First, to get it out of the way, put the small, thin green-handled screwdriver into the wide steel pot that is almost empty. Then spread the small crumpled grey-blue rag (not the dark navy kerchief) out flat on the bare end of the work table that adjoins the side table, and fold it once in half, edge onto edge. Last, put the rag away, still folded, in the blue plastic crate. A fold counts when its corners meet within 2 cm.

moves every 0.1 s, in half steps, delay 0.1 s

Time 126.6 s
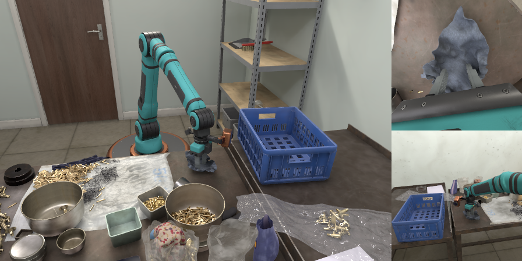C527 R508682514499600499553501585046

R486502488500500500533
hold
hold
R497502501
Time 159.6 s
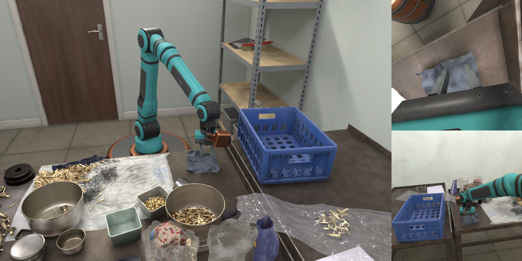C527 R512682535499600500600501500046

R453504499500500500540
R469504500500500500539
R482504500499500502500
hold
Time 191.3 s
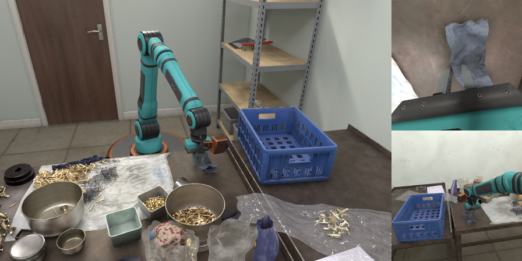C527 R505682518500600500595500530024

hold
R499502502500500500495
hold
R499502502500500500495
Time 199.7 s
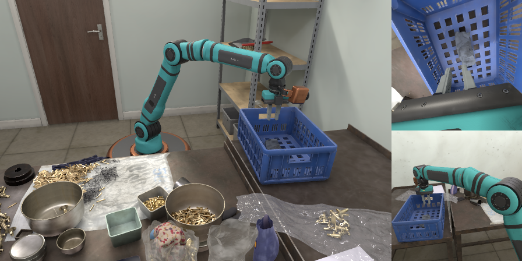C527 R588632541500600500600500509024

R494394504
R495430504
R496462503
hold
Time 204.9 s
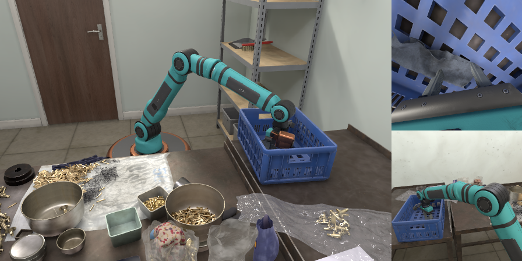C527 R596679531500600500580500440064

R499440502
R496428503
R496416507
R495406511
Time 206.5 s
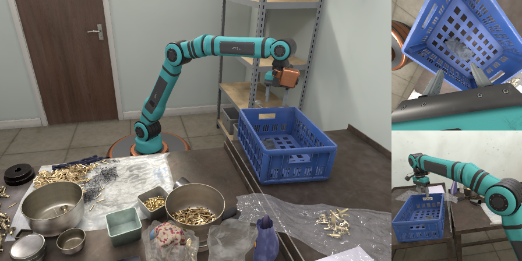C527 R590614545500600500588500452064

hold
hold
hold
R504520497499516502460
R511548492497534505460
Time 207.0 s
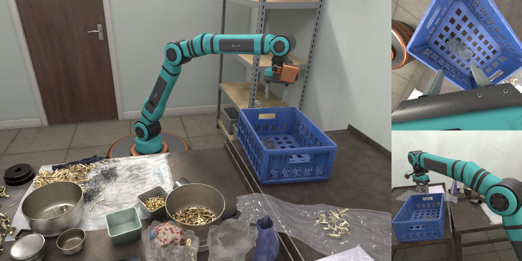C527 R589613546500600500588500452064

R516582486495556509460
R521604481494568512473
R522616480493578514500
R524622479493582514500
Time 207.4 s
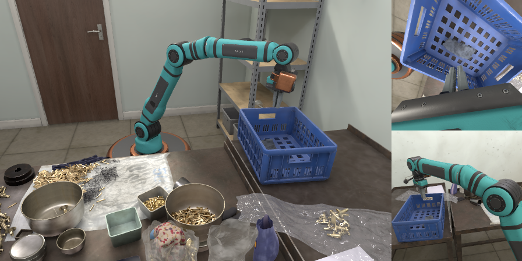C527 R592626543495600498570503428005

R524624479493584514500
R523624481493582514500
R515626483494570512500
R506626488495554509500
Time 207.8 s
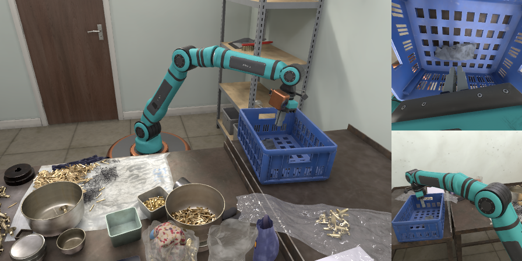C527 R596644540487599499535503406005

R494620495497532505500
R486612497
R484596501
R484578501
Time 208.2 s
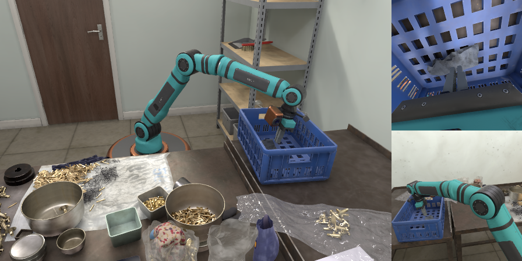C527 R596665538482598501511503401005

R486562502
R487548503
R492532503
hold
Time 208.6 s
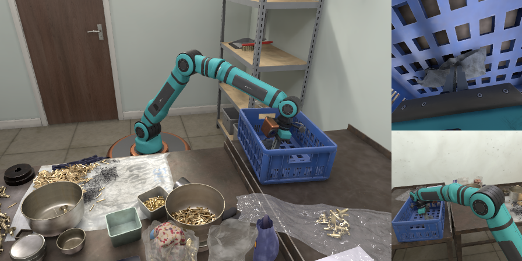C527 R594678538482598501511503401005

R497502501500500500497
R497502501
R497502501500500500507
hold
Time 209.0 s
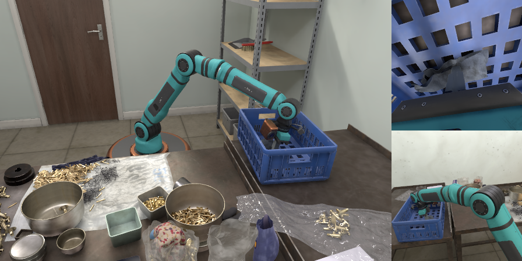C527 R594679538482598501511503401000

hold
hold
hold
hold
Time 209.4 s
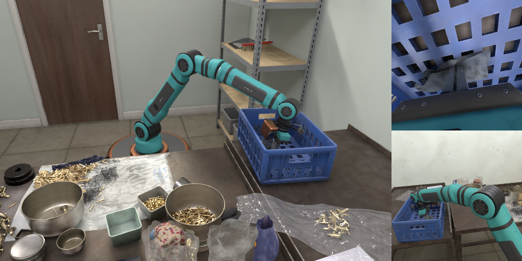C527 R594679538483598501511503401004

hold
hold
R498502499
R500502487
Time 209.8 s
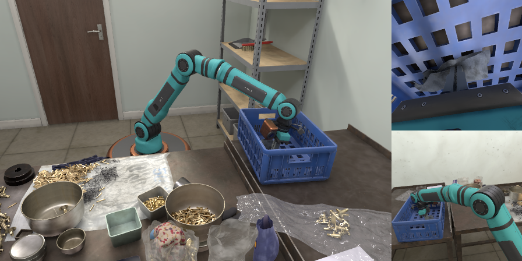C527 R594679538483598501511503401004

R501502471
R503502459
R503502454
R505502455
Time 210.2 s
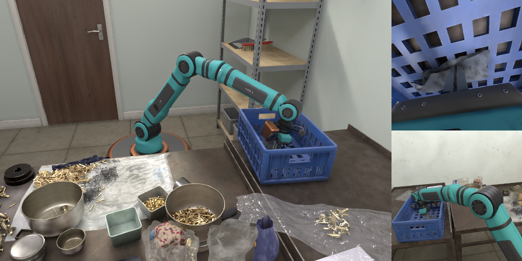C527 R595679533483598501511503401004

R503502459
R501502471
hold
hold
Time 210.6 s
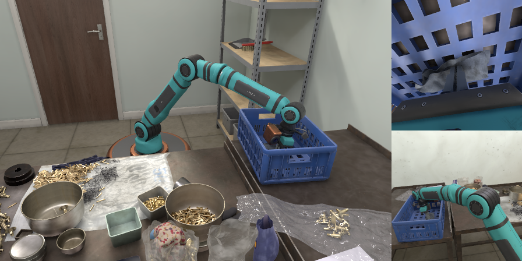C527 R595679528483598501511503401004

hold
hold
R503476499
R507452499500498500500
R510424503502488492500
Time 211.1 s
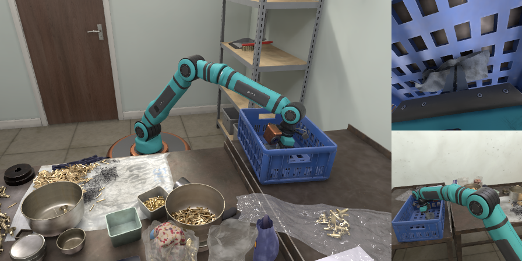C527 R596677527482598501511503401004

R509412509501474485500
R503412513504448475500
R495422513505424469500
R487444512506402476500
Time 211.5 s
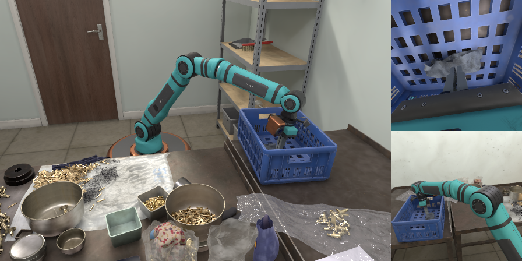C527 R597664528493600500534502406004

R483466507504392484500
R482484504501386494500
R479492503501384498500
R476492503501384498500
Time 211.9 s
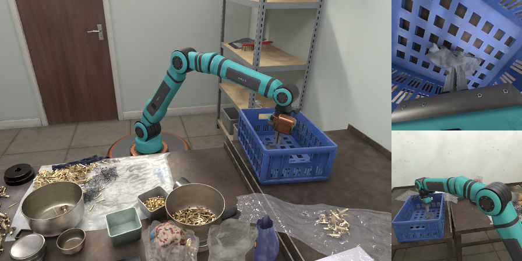C527 R594660529499600500583500444004

R473494504500388500500
R476496503500400500500
R480498503500416500500
R487496503501446498500
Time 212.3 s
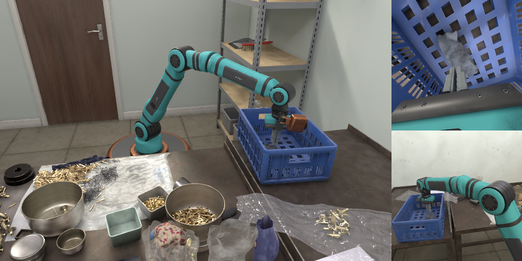C527 R591660530499600500600501494004

R492496503501472498500
hold
hold
hold
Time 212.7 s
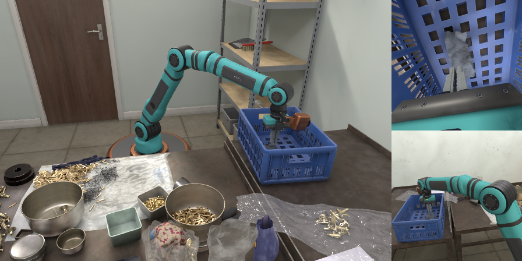C527 R590659530500600500599500512004

hold
R492518494498500499520
R484540487
R479562480
R479568480500500500500
R483568485
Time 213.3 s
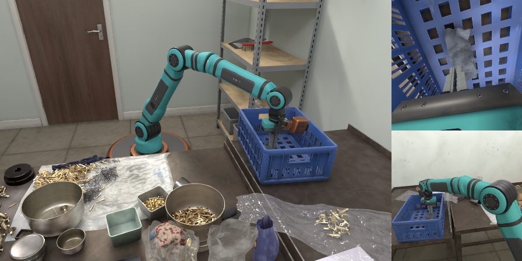C527 R588666528500600500599500512014

R488562489
R493554496
R496544500
R497528501
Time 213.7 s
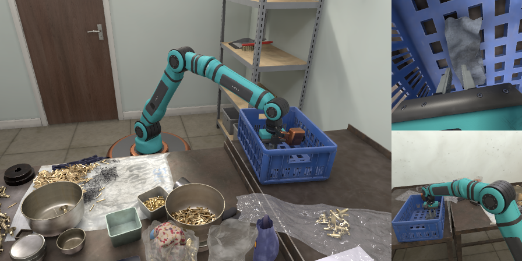C527 R586677526500600500599500512024

hold
hold
hold
R499502502500500500495
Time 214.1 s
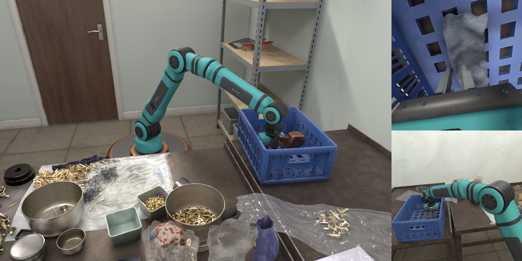C527 R586679526500600500599500512024

hold
R497502501500500500495
hold
R497500501500500500496
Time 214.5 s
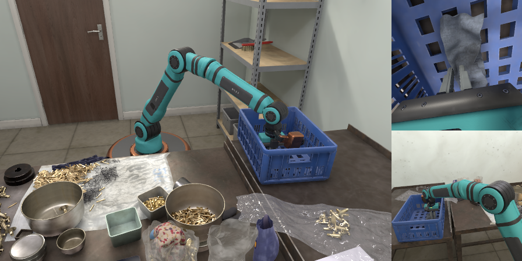C527 R586679526500600500599500512014

hold
R497502501500500500497
hold
R499502502499500502497
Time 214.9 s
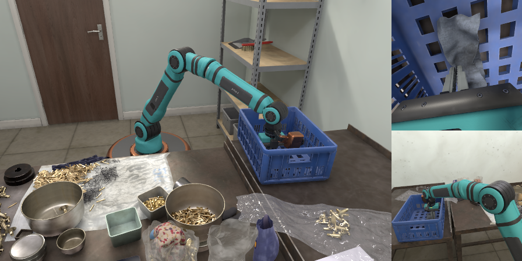C527 R586679526500600500599500512006

hold
R499502502
R499502502500500500500
hold
R497502501500500500505
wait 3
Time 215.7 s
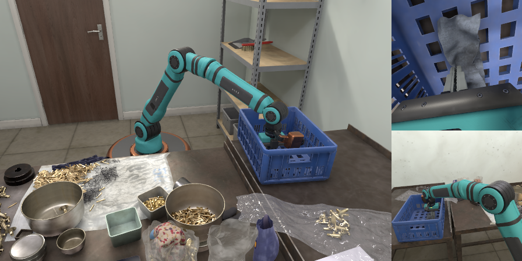C527 R586679526500600500599500512003

R499502502
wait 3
R504476505
R512450506
R515424510
R509408513500500504500
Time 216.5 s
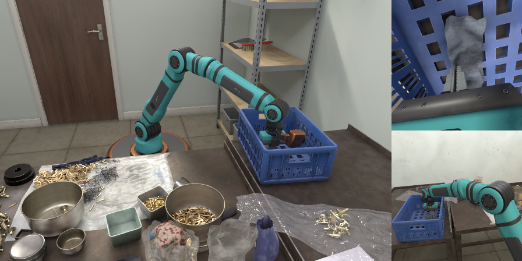C527 R588674526500600500599500512003

R496402516498500513500
R484398519495500522500
R477406519494500526500
R477418519494500524500
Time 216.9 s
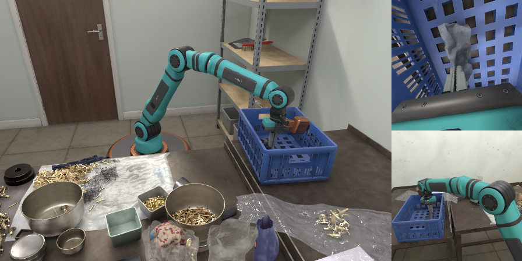C527 R587660529492600498599508512003

R482444513495500518500
hold
hold
R496496503
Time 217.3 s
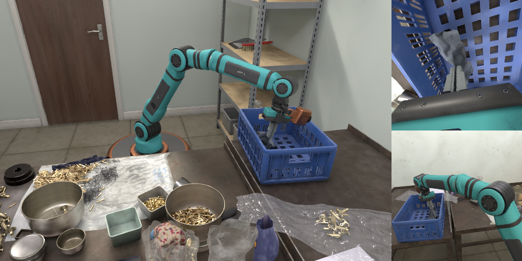C527 R585652530483598496598517511003

hold
hold
hold
hold
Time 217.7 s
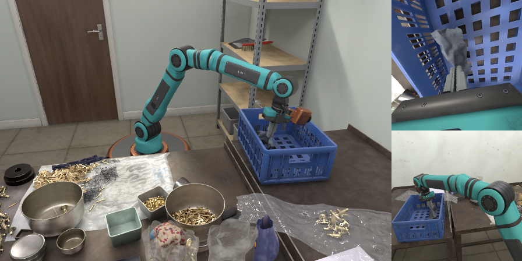C527 R585652531483598496598518511003

hold
hold
hold
hold
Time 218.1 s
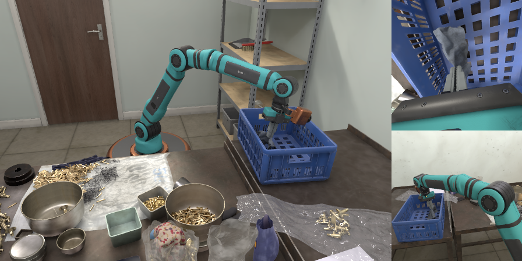C527 R585652531483598496598518511003

hold
hold
hold
hold
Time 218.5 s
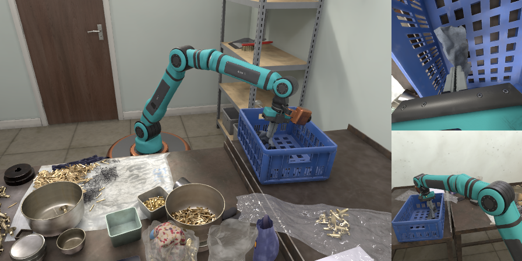C527 R585652531483598496598518511003

hold
R505494496500484500500
R512492490497466501500
R519490485496444500500
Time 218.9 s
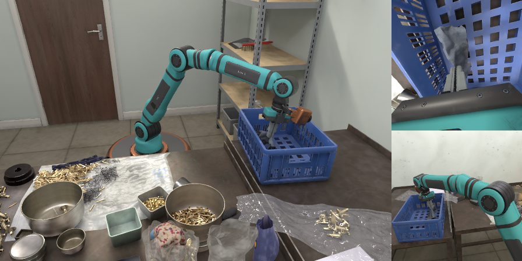C527 R585652530483598496597518515003

R523490481493430501500
R526488480493420501500
R530488477493418501500
R530490477493416501500
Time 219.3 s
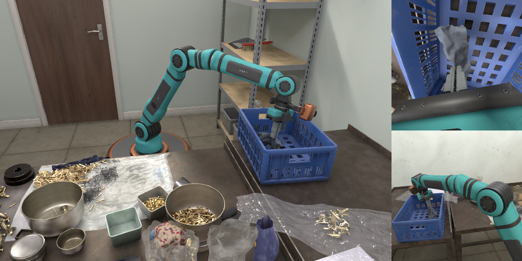C527 R589651527486598486584520550003

R528492476492416503500
R525496472487418504500
R525500468479422510500
R524508461469426511500
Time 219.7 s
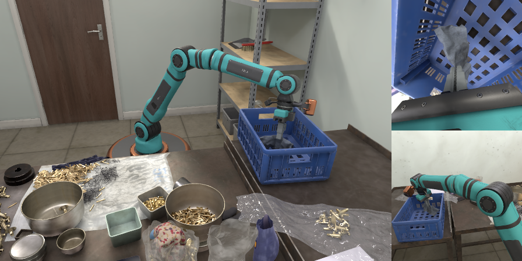C527 R594650523493597476552525582003

R524514458461428514500
R522518457457432514500
R521516459457436514500
R519514467462446512500
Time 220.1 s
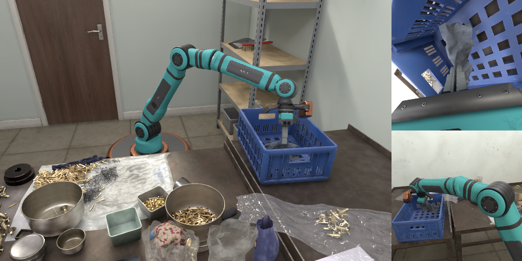C527 R599653515500588452510548587003

R515512474470458510500
R507506486482474504500
hold
hold
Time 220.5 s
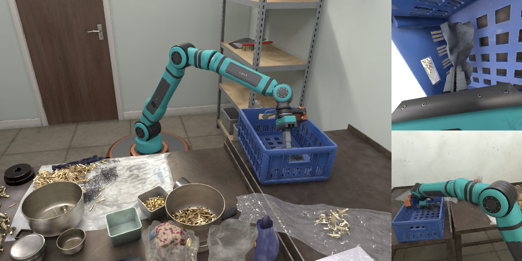C527 R601655511506581442492558581003

R497496501
hold
hold
hold
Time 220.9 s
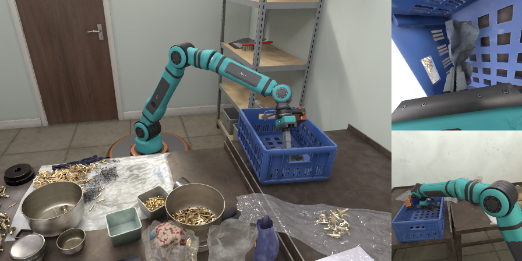C527 R601655511507581442491559580003

hold
hold
hold
hold
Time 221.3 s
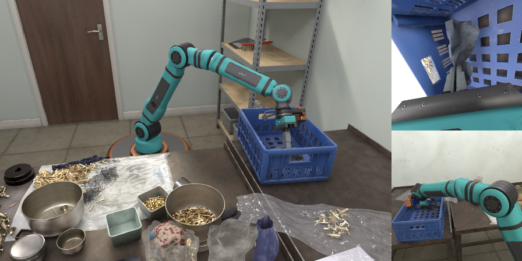C527 R601655511507581442491559580003

hold
hold
hold
hold
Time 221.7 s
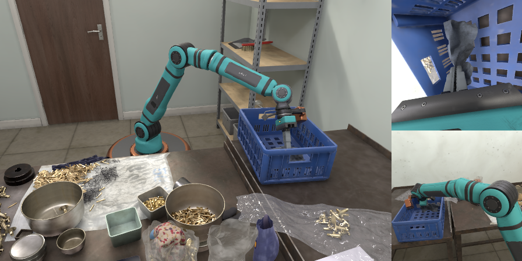C527 R601655511507581442491559580003

hold
hold
hold
R498518504
R497538510
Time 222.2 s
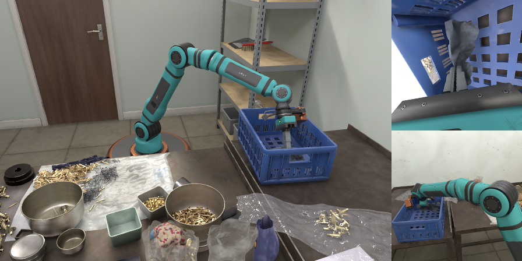C527 R601655511507581442491559580003

R496550521502500501500
R494544533
R492528546504498502500
R492518552506498501500
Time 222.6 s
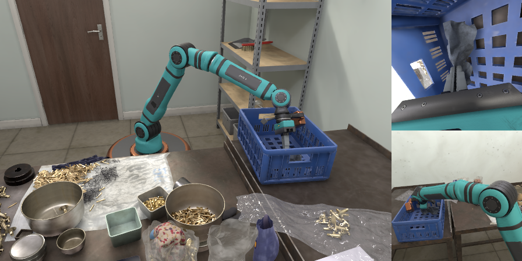C527 R600663514506581442491558581003

R491510556508500502500
R491510556509500500500
R492510554
R491508549506500501500
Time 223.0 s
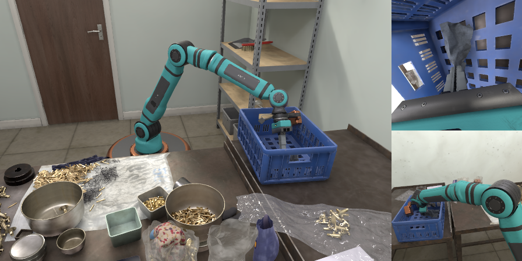C527 R600665522506583445491555583003

R493504537
hold
hold
hold
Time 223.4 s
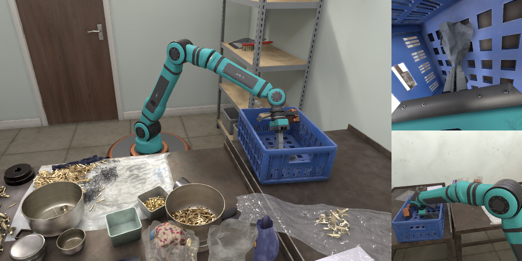C527 R599667528506585447490553584003

hold
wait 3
R503504521517500502500
R505512543534500504500
R504516563546500506500
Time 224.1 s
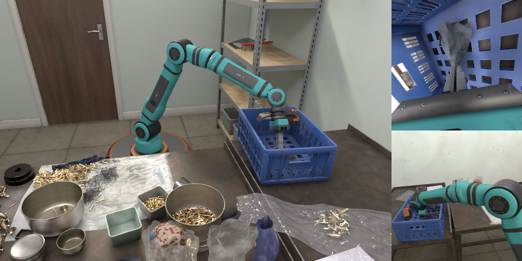C527 R599667530505587450490550586003

R500514570551500506500
R496510570551500506500
R494506564546500506500
R494502546532500503500
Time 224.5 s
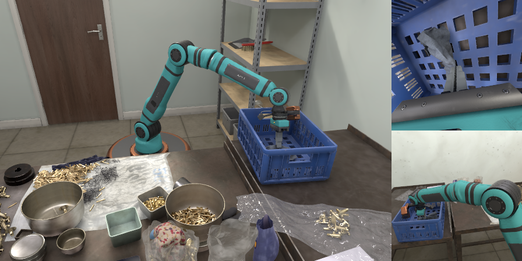C527 R599670539503596472489528595003

hold
hold
hold
hold
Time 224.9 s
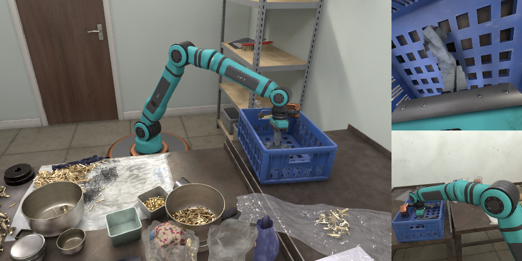C527 R599671545502599486489515598003

hold
hold
hold
hold
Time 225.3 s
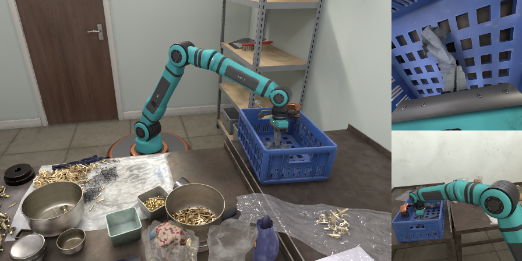C527 R599671545502599486489514598003

hold
hold
R495504522517500502500
R492512541534500504500
R490522555546500506500
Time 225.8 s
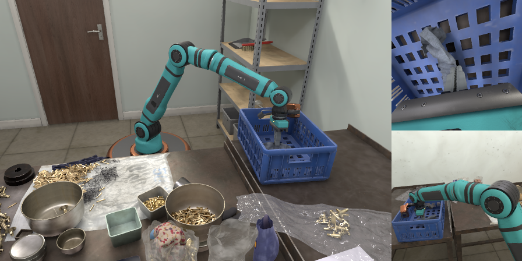C527 R599671546501599489489511599003

R491526558548500507500
R492528554542500506500
R494528546536500505500
R495520531523500503500
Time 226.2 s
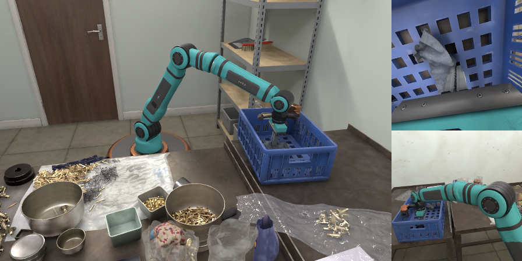C527 R598676555498599514489486598003

hold
R496500507
R496498503503500499500
hold
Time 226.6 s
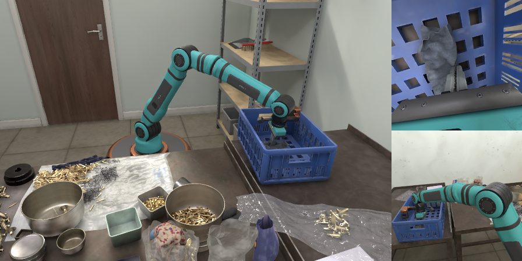C527 R597678558497598522489478597003

hold
hold
hold
R499498502500500500521
hold
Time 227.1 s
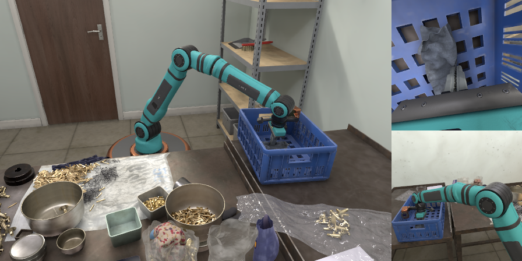C527 R597678558498597522489477597003

hold
hold
R497498501
hold
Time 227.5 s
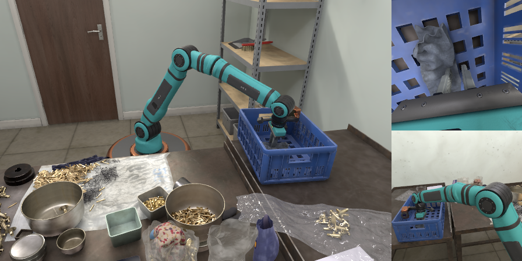C527 R598678558498597523489477597023

hold
hold
R499480497
R499464493
